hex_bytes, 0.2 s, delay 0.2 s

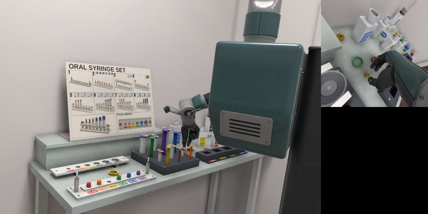R 158 361 1272, -1 100 -1, 39 1 92, 23, tips 15 27 124, 24 66 125, 6 66 125, -10 40 66, -22 39 60. Base. Camera 411, 1 15 99, 100 -10 0

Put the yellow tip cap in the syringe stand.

7FC7F88657EE7ED801C26800800800800800800800800800800800800800800800800800800
